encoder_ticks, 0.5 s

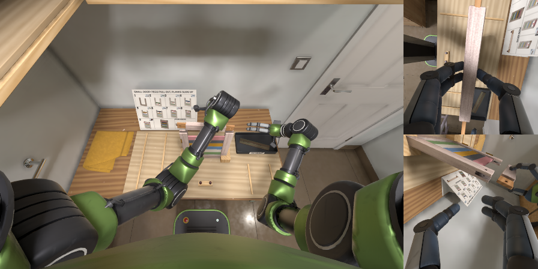R joints 28 4 101 34 -90 -110, 536 -250 342, 33 88 -34, -33 45 83, 39, tips 0 -29 145, 12 28 146, -12 27 146. L joints -39 21 102 -33 -98 -159, 514 -21 397, -5 27 -96, 100 1 -5, 16, tips 0 16 144, 12 -17 146, -12 -18 146. Torso joints 834. Base. Head 0 60. Camera 100 -3 1042, 49 0 -87, 0 -100 0
2370,2097,3198,2435,1028,794,39,0,-29,145,12,28,146,-12,27,146,1607,2290,3210,1672,932,239,16,0,16,144,12,-17,146,-12,-18,146,834,0,0,2048,2048,2734

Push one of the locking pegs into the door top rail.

2371,2097,3198,2436,1028,793,40,0,-29,146,12,28,147,-12,28,147,1602,2282,3200,1675,951,252,1,0,-4,136,12,1,138,-12,-1,140,834,0,0,2048,2049,2734
